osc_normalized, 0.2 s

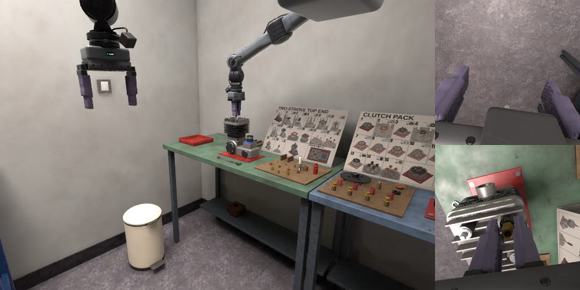R 611 -350 234, -1 0 -100, -7 -100 0, 19. L 325 458 361, 0 0 -100, 0 -100 0, 94. Base. Camera -265 686 403, 68 -68 -25, -71 -70 -1

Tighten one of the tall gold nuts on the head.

[-0.002, 0.000, 0.001, -0.001, 0.001, 0.702, 0.59, 0.000, 0.000, 0.000, 0.000, 0.000, 0.000, -1.00, 0.000, 0.000, 0.000]
